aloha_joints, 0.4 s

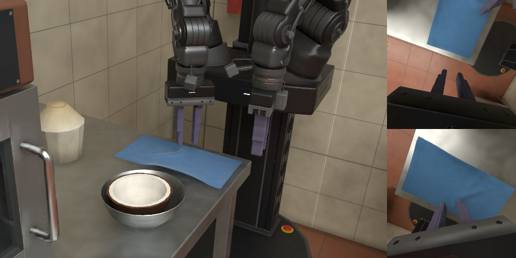R joints -32 37 -6 119 -25 35 9, 407 -14 42, 0 0 -100, 64 -77 0, 27. L joints -20 21 -15 126 -25 38 -58, 418 171 76, 1 0 -100, -99 -12 -1, 26. Torso joints 561. Camera 1314 420 532, -83 -38 -42, -44 90 6
[-0.347, 0.363, -0.263, 2.200, -0.429, 0.664, -1.008, 0.24, -0.559, 0.650, -0.110, 2.074, -0.429, 0.618, 0.149, 0.24, 0.561]

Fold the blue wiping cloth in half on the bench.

[-0.472, 0.467, -0.215, 2.266, -0.476, 0.562, -0.864, 0.24, -0.379, 0.522, -0.043, 2.201, -0.556, 0.610, -0.315, 0.24, 0.561]
